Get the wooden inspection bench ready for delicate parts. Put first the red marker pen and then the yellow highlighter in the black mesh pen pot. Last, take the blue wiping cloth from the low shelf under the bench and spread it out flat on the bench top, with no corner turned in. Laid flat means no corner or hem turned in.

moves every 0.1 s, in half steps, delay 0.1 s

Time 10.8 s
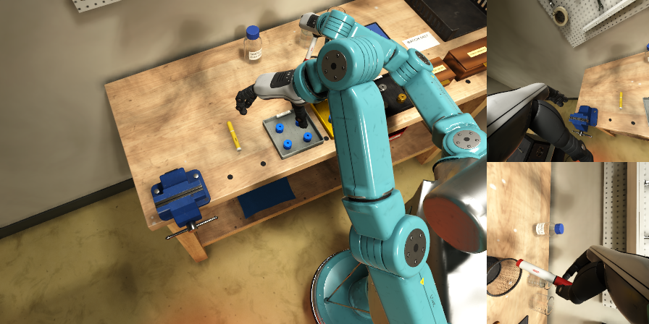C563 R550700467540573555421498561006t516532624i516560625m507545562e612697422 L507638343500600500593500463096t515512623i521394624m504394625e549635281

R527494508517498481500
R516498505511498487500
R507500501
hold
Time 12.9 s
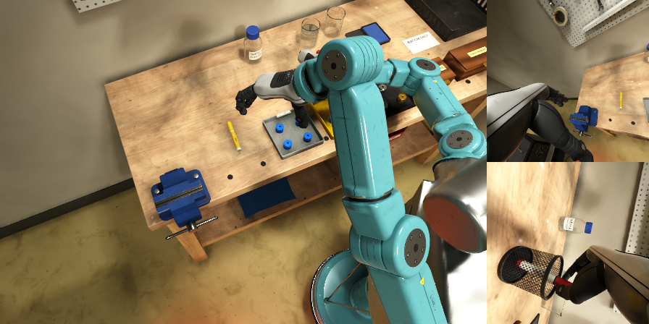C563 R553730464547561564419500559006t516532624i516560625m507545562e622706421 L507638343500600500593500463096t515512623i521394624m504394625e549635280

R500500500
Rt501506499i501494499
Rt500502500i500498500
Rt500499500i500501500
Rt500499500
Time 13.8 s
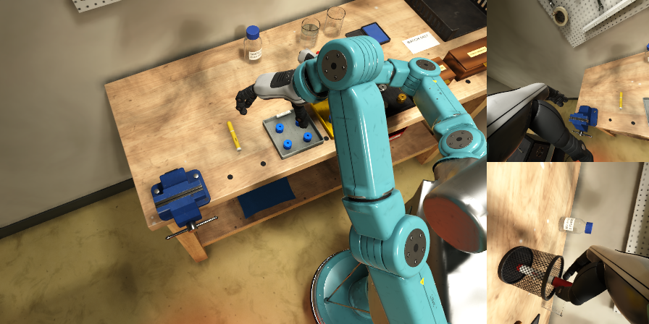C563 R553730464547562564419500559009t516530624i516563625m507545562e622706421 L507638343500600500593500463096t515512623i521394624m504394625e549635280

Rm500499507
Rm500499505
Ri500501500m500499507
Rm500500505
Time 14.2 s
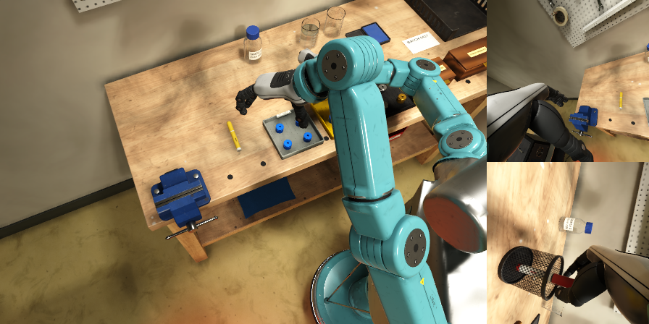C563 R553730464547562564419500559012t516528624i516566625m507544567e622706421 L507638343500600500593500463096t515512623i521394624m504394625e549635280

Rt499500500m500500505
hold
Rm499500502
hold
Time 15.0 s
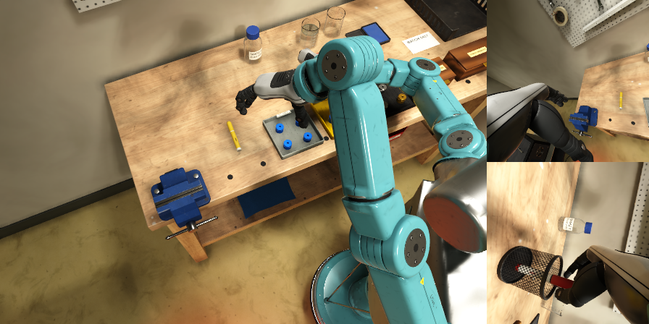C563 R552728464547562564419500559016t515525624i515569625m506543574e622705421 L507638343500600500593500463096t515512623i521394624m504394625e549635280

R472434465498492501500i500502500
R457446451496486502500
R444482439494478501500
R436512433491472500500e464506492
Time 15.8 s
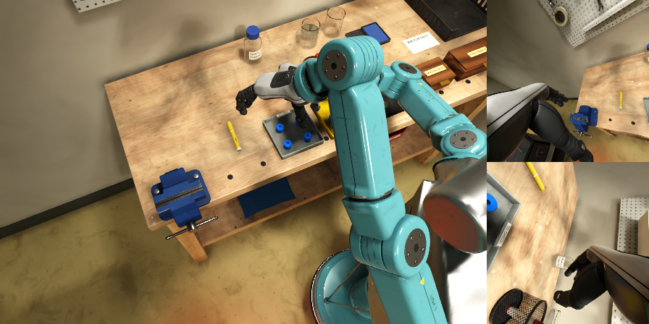C563 R530721440526568569405503532021t515522624i515572625m506543574e608706419 L507638343500600500593500463096t515512623i521394624m504394625e549635281

R432524430490470503500
R434524429489470501500
R434524429491470500500
R432524430492470502500
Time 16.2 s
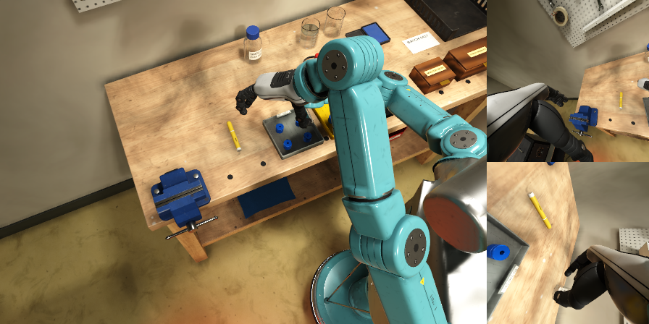C563 R514726425509573568401504510021t515522624i515572625m507543574e599711415 L507638343500600500593500463096t515512623i521394624m504394625e549635281

R432522430490470503500
R433524432490470503500
R436530433492470502500e464508476
R437536434492472502500
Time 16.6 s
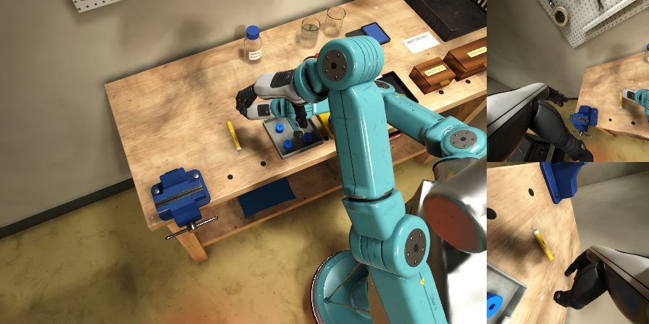C563 R499732410494577563401502487021t515522624i515572625m506543574e590714409 L507638343500600500593500463096t515512623i521394624m504394625e549635281

R440544440492474502500
R448552446492476502500
R463546461494482501500
R475534475496488502500
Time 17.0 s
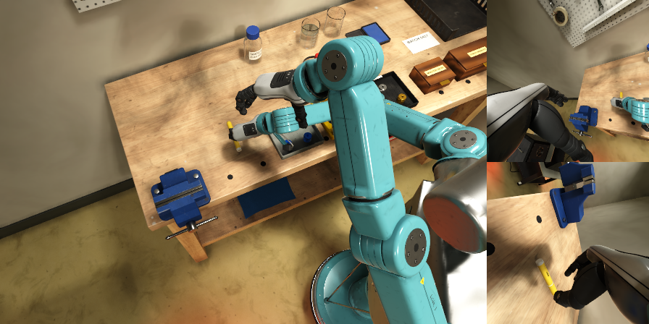C563 R486742397482580557405500469021t515522624i515572625m507543574e583717403 L507638343500600500593500463096t515512623i521394624m504394625e549635281

R489518488
R498506496500498500500
R500500500
hold
R501506497
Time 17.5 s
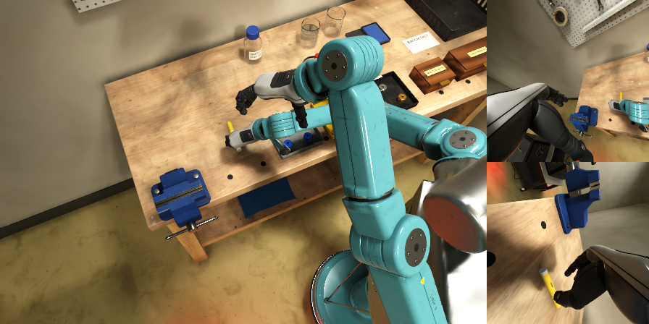C563 R483745394480581555406500466021t515522624i515572625m506543574e581719401 L507638343500600500593500463096t515512623i521394624m504394625e549635281

R502522492
R505536488500502500500
R504536491
R501530497
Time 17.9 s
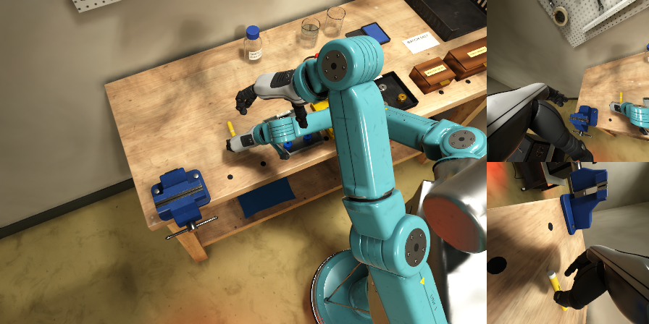C563 R484751393480581555406500466021t515522624i515572625m506543574e582721400 L507638343500600500593500463096t515512623i521394624m504394625e549635281

R500524500
R500516500
R500508500
hold
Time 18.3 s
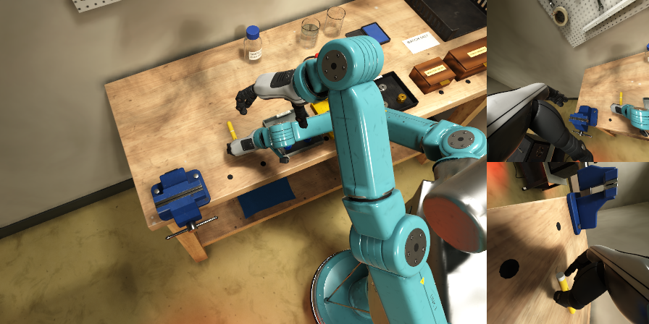C563 R484755392480581556406500466021t515522624i515572625m506543574e583724399 L507638343500600500593500463096t515512623i521394624m504394625e549635281

hold
Rt500501500i500499500
Rt500505500i500495500
hold
Ri500495500
Rt500503500i500495500
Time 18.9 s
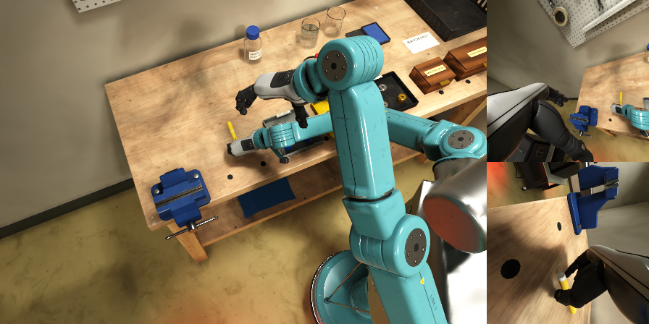C563 R484755392480581556406500466016t515525624i515569625m507543574e583724399 L507638343500600500593500463096t515512623i521394624m504394625e549635281

Rt500503500i500495500
Rt500503500i500495500
Rt500504500i500495500
Rt500504500i500495500
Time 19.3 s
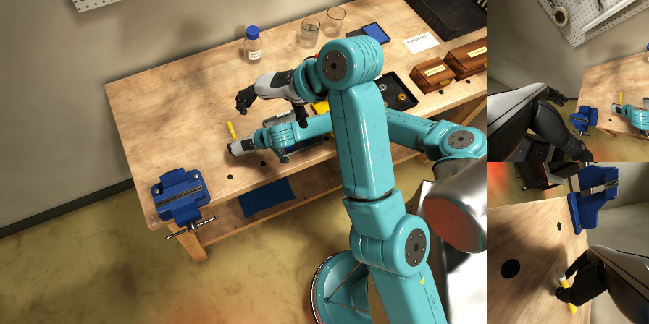C563 R484755392480581556406500466010t515529624i515563625m507543574e583724399 L507638343500600500593500463096t515512623i521394624m504394625e549635281

Rt500504500i501495500
Rt500499500i500497500
Rt501505499i501493498m500500499
R499502503t501512496i502488495m500500497
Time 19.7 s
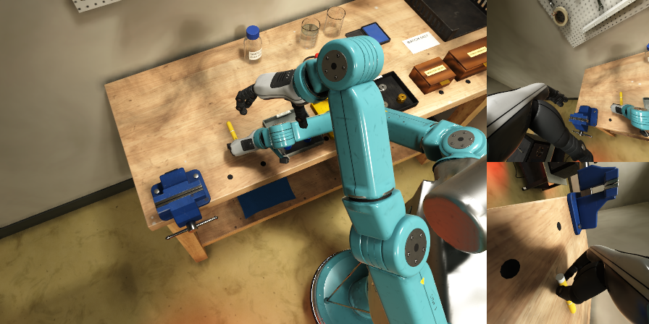C563 R484755392480581556406500466006t515531624i516559626m506543574e583724399 L507638343500600500593500463096t515512623i521394624m504394625e549635281

Rt502517495i503485494
Rm500500497
Rt502517495i503485495m500500497
Ri502484494m500500497
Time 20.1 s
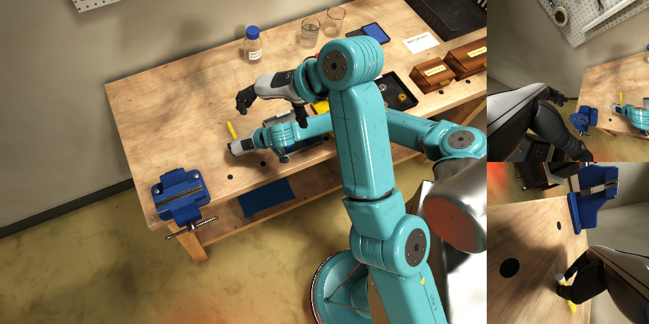C563 R484755393480581556406500466003t515532624i516558625m507544571e583724399 L507638343500600500593500463096t515512623i521394624m504394625e549635281

R500504500t502518494i502483493m500500497
Rm500500497
Rm500500497
Rm500500497
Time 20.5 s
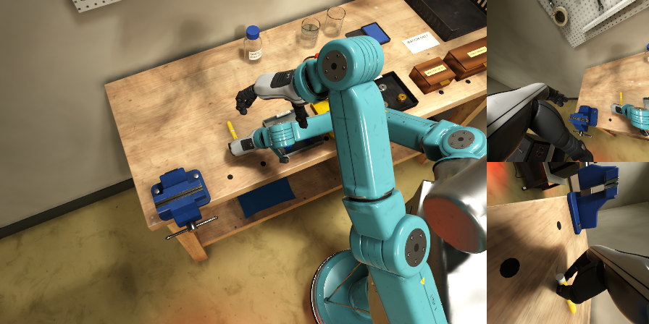C563 R484755393480581556406500466003t515533624i516557625m507544567e583724399 L507638343500600500593500463096t515512623i521394624m504394625e549635281

hold
Rm500501497
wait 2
R499468503492506502500
R501436506481514503500
R510422515476518506500t502516494i503485494
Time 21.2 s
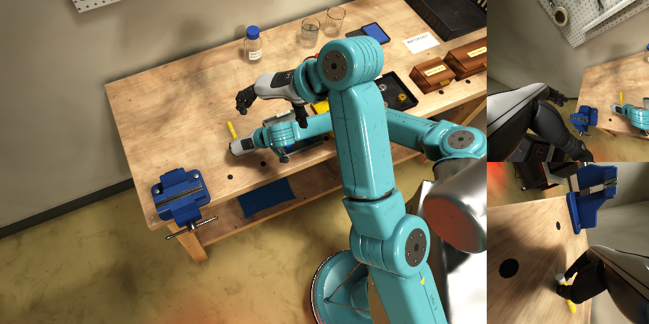C563 R484753393481582554405499468004t515533624i516557625m507545563e583723400 L507638343500600500593500463096t515512623i521394624m504394625e549635281

R527426524473520508500t501510497i501490497
R537430534471522509500t501507498i501493498
R545436541470524507500t501509498i501492497
R546440543470524507500t501510497i502489496
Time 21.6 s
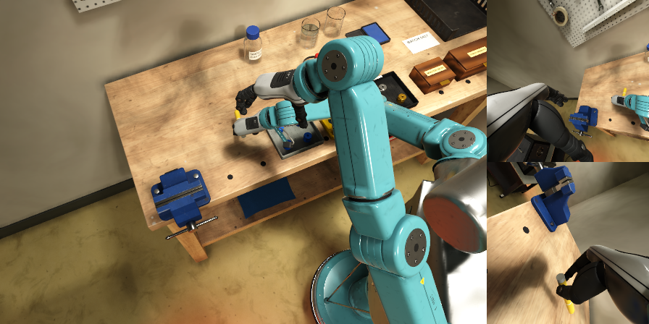C563 R489737397482590539402488484004t515532624i516558626m507545563e586719404 L507638343500600500593500463096t515512623i521394624m504394625e549635281

R547442545472522506500t501509498i501491497
R549442548472522506500t501508498i501493498
R550442550470522507500
R550444550470522507500
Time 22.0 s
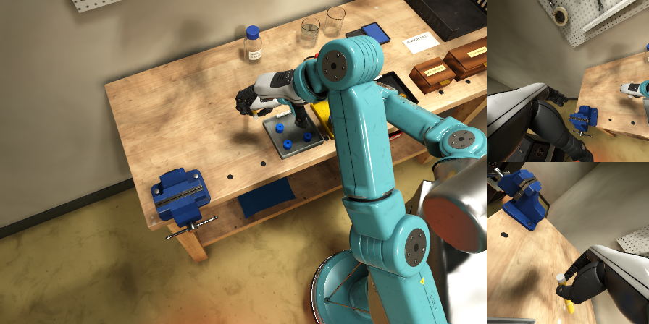C563 R500724406482596522402481504005t515532624i516558625m507545563e594716411 L507638343500600500593500463096t515512623i521394624m504394625e549635281

R551444552472524506500
R555446554472524506500e544476526
R556448556472522506500
R557454558471522509500
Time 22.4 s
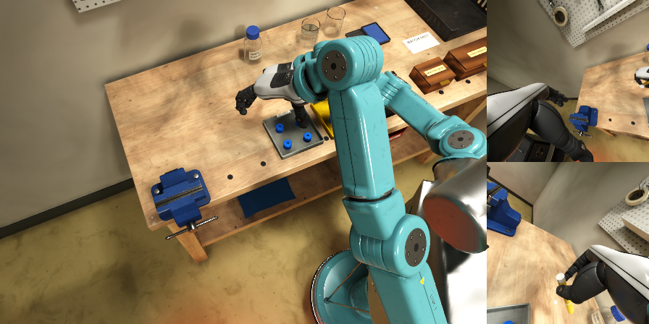C563 R511712417479598503406478526005t515532624i516558626m507545563e603712416 L507638343500600500593500463096t515512623i521394624m504394625e550635281

R558460560471522509500
R560468560472522506500
R564474563472522506500
R565478565470524507500
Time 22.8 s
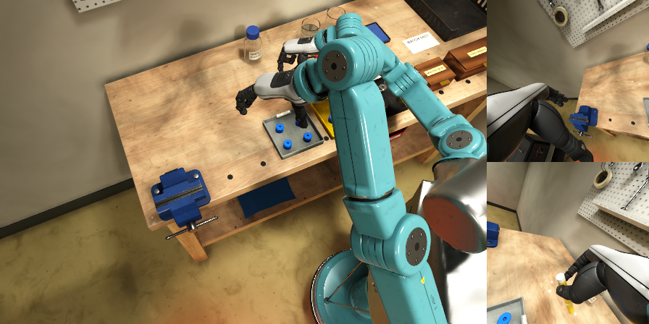C563 R524703429471595486413481546005t515532624i516558626m507545563e614709420 L507638343500600500593500463096t515512623i521394624m504394625e550635281

R567482564470524507500
R570486565472522506500t501510497i502490497
R568488565472522506500t501509497i502491497
R560498560472522506500t501511497i502489496
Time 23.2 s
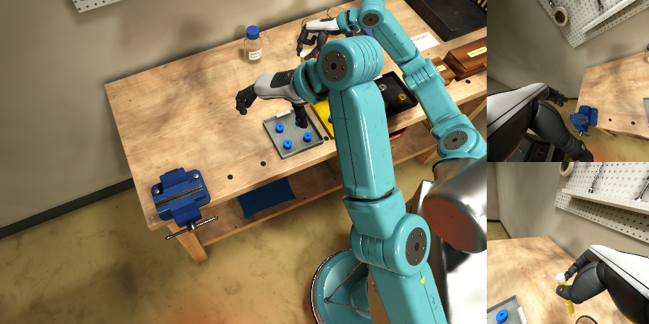C563 R538699442462588471424488563004t515532624i516558626m507545563e627707421 L507638343500600500593500463096t515512623i521394624m504394625e550635281

R548510551472522506500t501512496i501487495
R529518536478518505500t502514496i502486495
R512522523484512504500t502516495i503485494
R503514510492508502500t501514496i502486495
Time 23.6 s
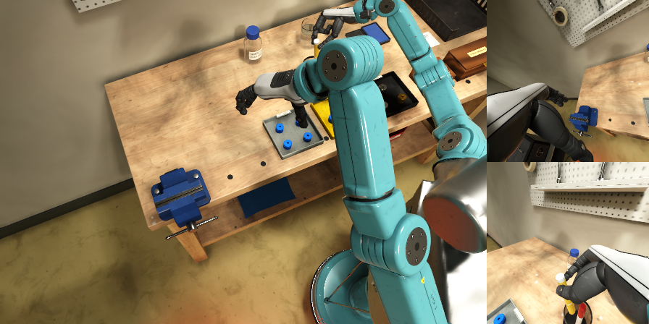C563 R548699453452578461435498576004t515532624i516558625m507545563e633708420 L507638343500600500593500463096t515512623i521394624m504394625e550635281

Rt501508497i501492497
R500500500t501508498i501493498
hold
hold
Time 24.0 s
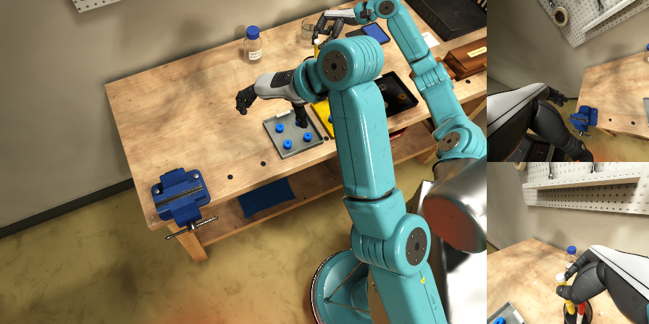C563 R549701454450576460438500578004t515532624i516558625m507545563e634710420 L507638343500600500593500463096t515512623i521394624m504394625e550635281

R504506503500510500500
R510510506499522503500
R514514508500532504500
R515514510500536504500
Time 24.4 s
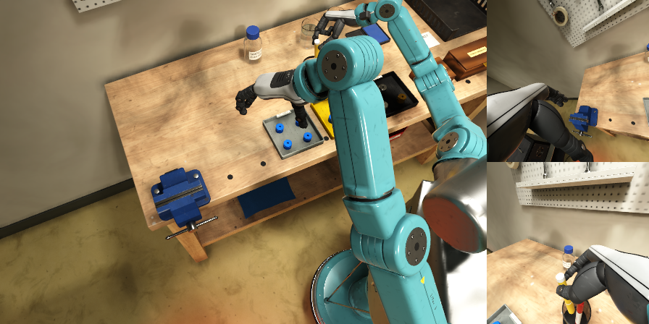C563 R550702455446576463444500583004t515532624i516559626m507545563e635712419 L507638343500600500593500463096t515512623i521394624m504394625e550635281

R515516507500536504500
R515516507500536504500
R515518507500538504500
R514520508500538504500
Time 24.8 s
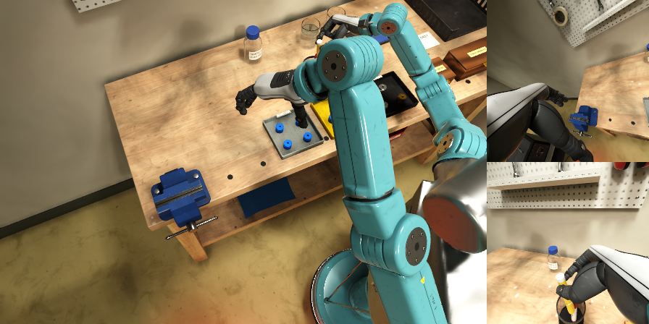C563 R553706458435574480469498595004t515533624i516559626m507545563e638719415 L507638343500600500593500463096t515512623i521394624m504394625e550635281

R512520505499536503500
R510522501499536503500
R506526499498538505500
R504526500500538504500
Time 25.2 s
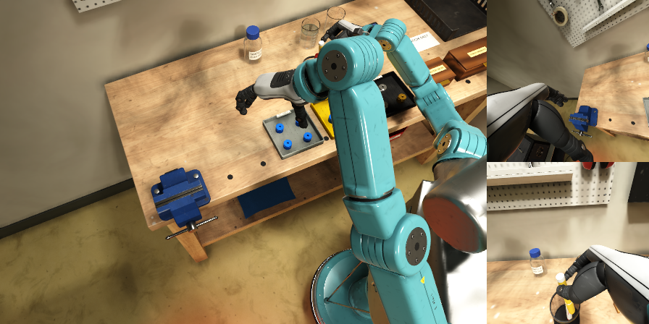C563 R555710460430572499497498600004t515533624i516559626m507545563e639726412 L507638343500600500593500463096t515512623i521394624m504394625e550635281

R504528498500536504500
R504528495500536504500
R504528495499536503500
R504530498499534503500
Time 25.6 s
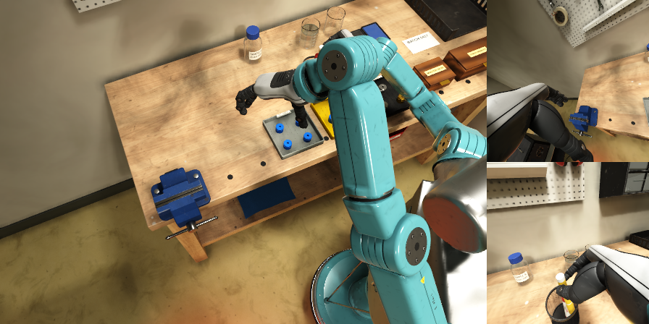C563 R556716460430569519525499597004t515533624i516559626m507545563e637731409 L507638343500600500593500463096t515512623i521394624m504394625e550635281

R504538498499526503500t501507498i501491497
R503546496499516503500
R502544499
R502536499
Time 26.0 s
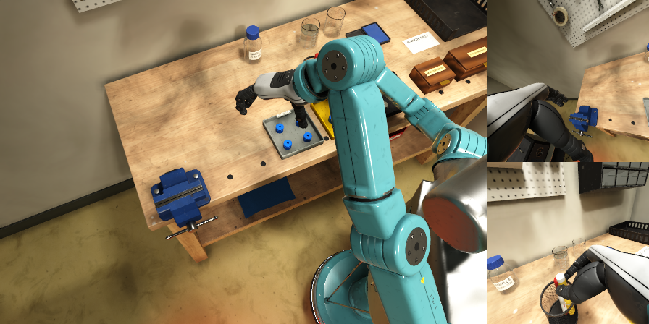C563 R557724460433567532543500590004t516532624i516558626m507545563e635736406 L507638343500600500593500463096t515512623i521394624m504394625e550635281

R502532499
R502526499
R500514500
R500504500
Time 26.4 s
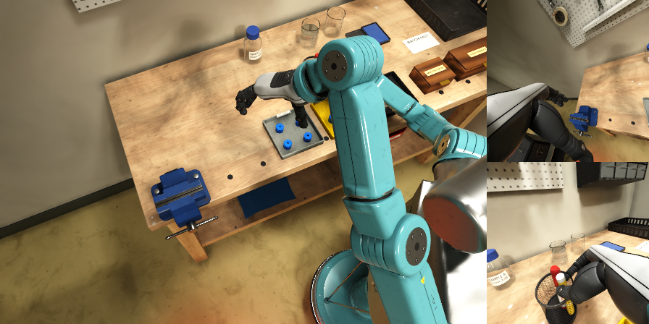C563 R557731460433567532544500590005t516532624i516558625m507545563e637739402 L507638343500600500593500463096t515512623i521394624m504394625e550635281

hold
R500502500
Rt501506498i501494498
Rt500502500i500498500
Rt500499500i500501500
Rt500499500i500501500
Rt500498500i500502500
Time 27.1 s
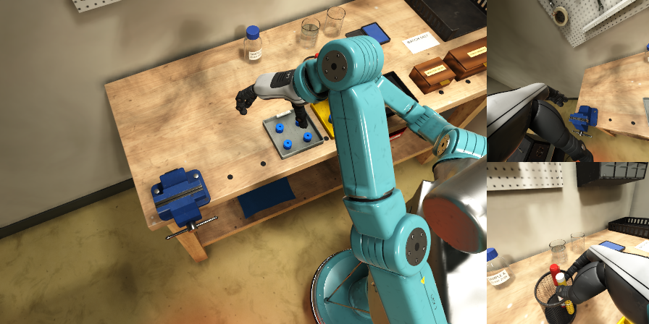C563 R558731460433567532544500590006t516531624i516559626m507545563e637739402 L507638343500600500593500463096t515512623i521394624m504394625e550635281

Rt500498500i500503500
Rt500497500i500504500
Ri499504500m500500502
Rt499500500m500499507
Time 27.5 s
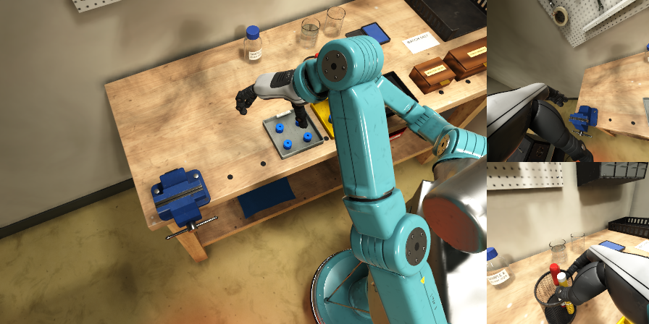C563 R558732460433567532544500590010t516529624i516562626m507545563e637739402 L507638343500600500593500463096t515512623i521394624m504394625e550635281

Rm500500505
Rm500500503
Rm500498504
hold
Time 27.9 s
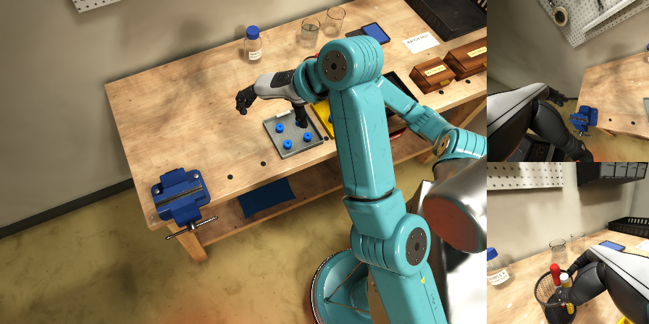C563 R558731460433567532544500590011t515528624i515565626m507544568e637739402 L507638343500600500593500463096t515512623i521394624m504394625e550635281

Rm499499504
hold
R502496499
R511476496500502500500m500501501e507488508
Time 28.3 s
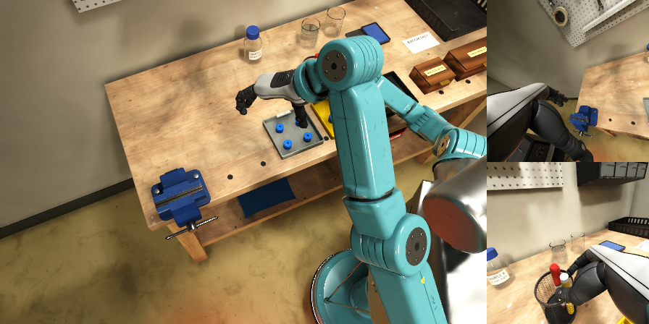C563 R558731460433567532544500590010t515528624i515565626m506542573e637739402 L507638343500600500593500463096t515512623i521394624m504394625e550635281

R520456491503502501500m500501501
R519448476504498503500m500501501
R507456462506496503500m500501501
R478484444507492505500
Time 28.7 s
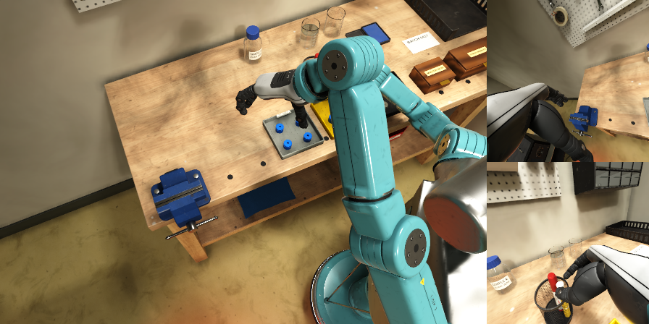C563 R561722456432565534543499590011t515528624i515565626m506543574e638737403 L507638343500600500593500463096t515512623i521394624m504394625e549635280

R450514429506486506500e489516488
R439534426503484505500e484520484
R436546425500484504500e479526478
R437548423497484504500e472528474
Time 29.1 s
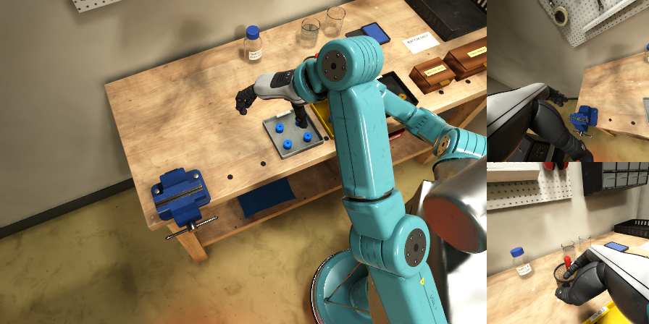C563 R550726441427562529535497594011t515528624i515565626m506544574e636740401 L507638343500600500593500463096t515512623i521394624m504394625e549635281

R439546422497484504500e469528473
R441540418497486504500e466528471
R443534413496486502500e460526469
R446526409498486501500e457524467
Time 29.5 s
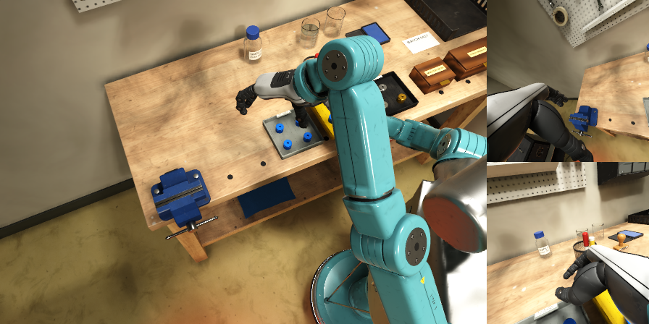C563 R537735423423560520525499597011t515528624i515565626m506544574e629746395 L507638343500600500593500463096t515512623i521394624m504394625e550635281

R448520405498488501500e451524465
R452512403498488501500e448520463
R455506401500488500500e447518461
R462504398499486498500e450516459
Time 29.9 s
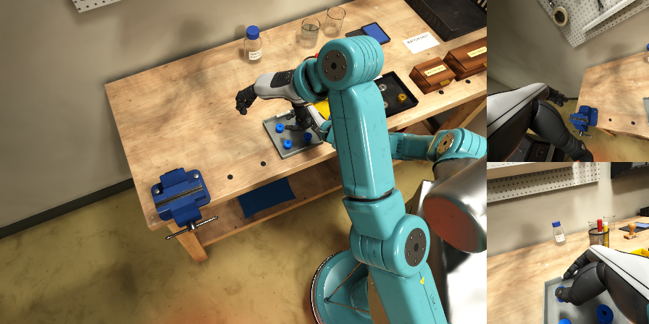C563 R526739402421560513516500599011t515528624i515565626m506544574e619752388 L507638343500600500593500463096t515512623i521394624m504394625e549635281

R470506396498486496500e455514456
R479510395498484496500e464514456
R487516393497482495500e475514454
R494524394494482494500e484514454
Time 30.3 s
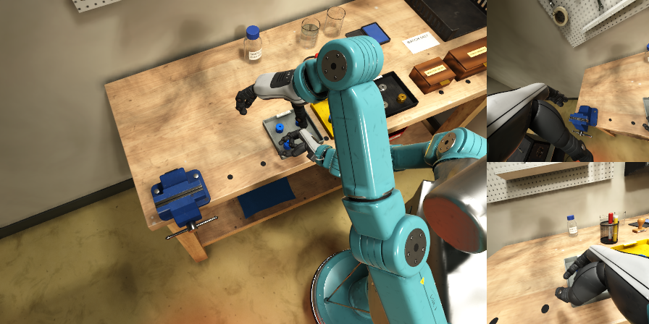C563 R520741379422562504505500600011t515528624i515565626m506544574e609755378 L507638343500600500593500463096t515512623i521394624m504394625e549635281

R501530397492482493500e494514455
R508542402490482490500e504516457
R515552410491484487500e510514460
R520568428491488480500e518514467
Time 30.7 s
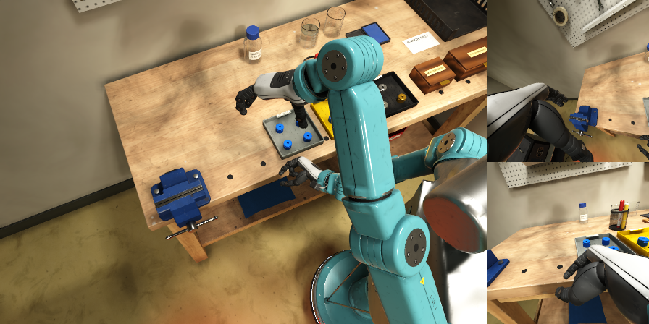C563 R520748356426567490492506600011t515528624i515565626m506544574e607758368 L507638343500600500593500463096t515512623i521394624m504394625e549635281

R524584448491492475500e527512474
R527594474492498473500e533510484
R529598498494504472500e532508492
R530600518496508472500e533506498
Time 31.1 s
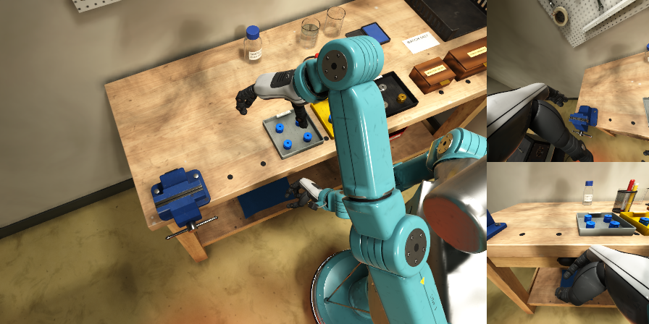C563 R526767346440578483490514599011t515528624i515565626m506544574e612761362 L507638343500600500593500463096t515512623i521394624m504394625e549635281

R533600527497512474500e532504501
R536598533498516476500e530502502
R538594536499518478500e528502501
R540592540501518481500e528500501
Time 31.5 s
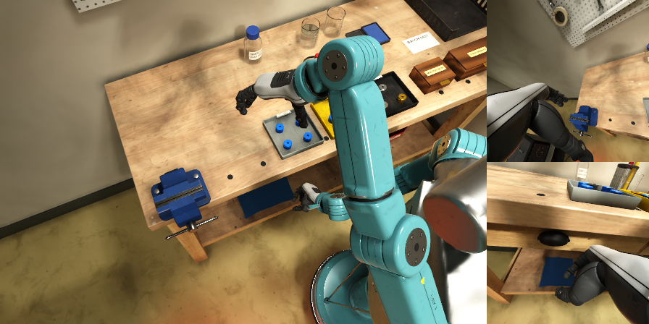C563 R534790353454588487503516599011t515528624i515565626m506544574e619762362 L507638343500600500593500463096t515512623i521394624m504394625e549635281

R543592540504518482500e526500502
R543590545504518482500
R542588548504518482500
R541584550504516482500
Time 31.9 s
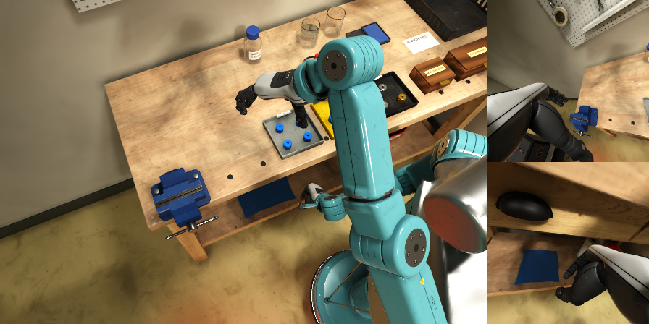C563 R544810362466594494519513597011t515528624i515565626m506544574e625762362 L507638343500600500593500463096t515512623i521394624m504394625e549635281

R541582555504516482500
R539578563504516482500e494498515
R535570568502514483500
R526552563502510487500
